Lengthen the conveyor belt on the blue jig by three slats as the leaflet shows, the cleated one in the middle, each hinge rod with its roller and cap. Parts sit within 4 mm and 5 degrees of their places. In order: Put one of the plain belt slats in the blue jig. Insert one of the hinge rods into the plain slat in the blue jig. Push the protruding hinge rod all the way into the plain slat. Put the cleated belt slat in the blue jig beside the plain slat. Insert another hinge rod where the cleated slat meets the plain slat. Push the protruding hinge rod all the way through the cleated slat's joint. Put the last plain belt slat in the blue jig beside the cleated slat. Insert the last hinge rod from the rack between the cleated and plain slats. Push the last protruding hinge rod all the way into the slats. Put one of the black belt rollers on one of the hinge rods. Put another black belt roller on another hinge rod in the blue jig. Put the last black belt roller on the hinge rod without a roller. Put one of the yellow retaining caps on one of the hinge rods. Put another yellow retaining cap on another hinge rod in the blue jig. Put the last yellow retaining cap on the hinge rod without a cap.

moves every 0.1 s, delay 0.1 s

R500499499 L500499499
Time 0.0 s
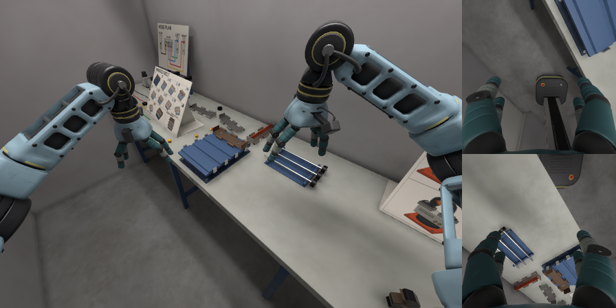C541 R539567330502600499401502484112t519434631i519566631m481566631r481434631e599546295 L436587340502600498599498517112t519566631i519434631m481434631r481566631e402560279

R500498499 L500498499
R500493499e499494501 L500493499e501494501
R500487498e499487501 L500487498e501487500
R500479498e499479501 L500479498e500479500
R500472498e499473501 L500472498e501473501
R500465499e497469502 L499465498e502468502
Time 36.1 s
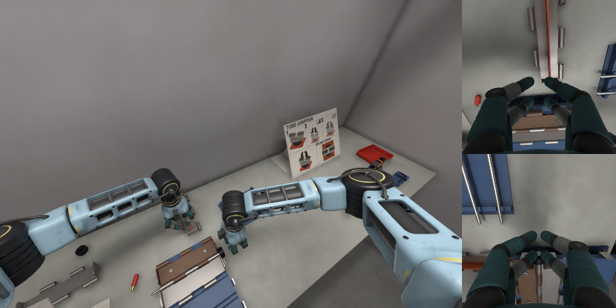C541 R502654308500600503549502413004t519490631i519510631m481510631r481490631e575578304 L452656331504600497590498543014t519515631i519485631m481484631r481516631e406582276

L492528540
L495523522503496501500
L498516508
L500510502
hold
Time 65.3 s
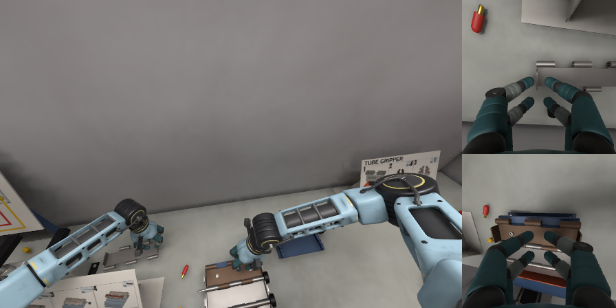C541 R510662295474596497595527515014t519485631i519515631m481516631r481485631e591576298 L421676318497600501403497477015t519516631i519485631m481485631r481515631e391595251

Le491472518
Le493470519
Le495470520
Le497469521
Le499471520
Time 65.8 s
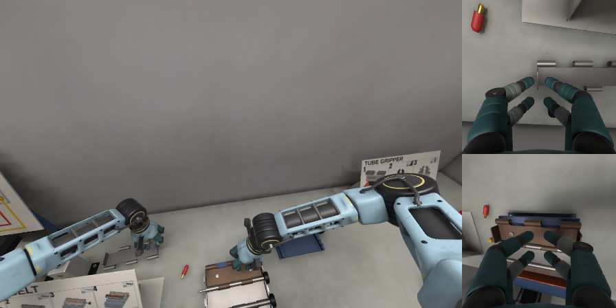C541 R510662295474596497595527515014t519485631i519515631m481516631r481485631e591576298 L421677318497600501403497477015t519516631i519485631m481485631r481515631e388584257

hold
hold
hold
hold
hold
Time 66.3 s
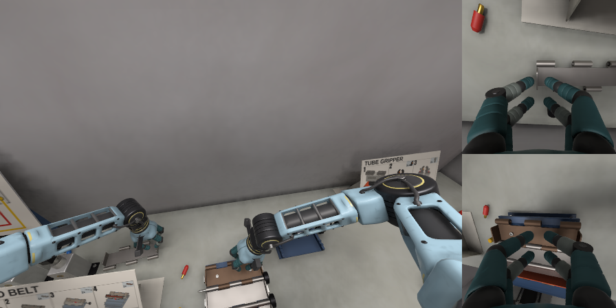C541 R510662295474596497595527515014t519485631i519515631m481516631r481485631e591576298 L421677318497600501403497477015t519516631i519485631m481485631r481515631e388579261

R500500500 L502506499
R499500500 L503511499
L503514499
L503512499
R500500499 L501508500
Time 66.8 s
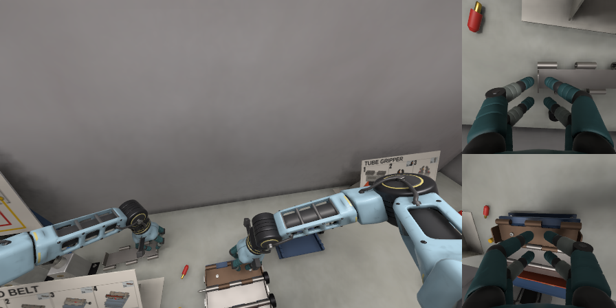C541 R509662295474596496595527515014t519485631i519515631m481516631r481485631e591576298 L421680318497600501403497477015t519516631i519485631m481485631r481515631e389581261

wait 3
L501500499
hold
hold
L501506499
L501512498501499499500
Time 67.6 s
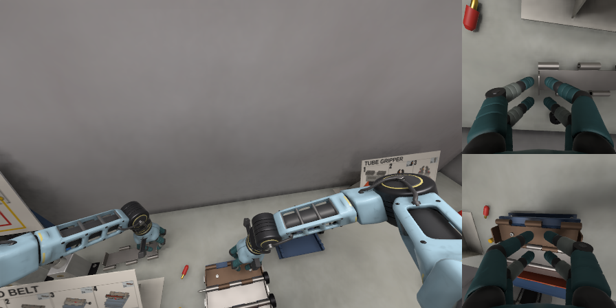C541 R509662295474596497595527515014t519485631i519515631m481516631r481485631e591576298 L421682318497600501403497477015t519516631i519485631m481485631r481515631e390581262

L500517498
L500517499
L500513499
L501509499t500496500i500505500m500504500r500495500e505502505
L501505499
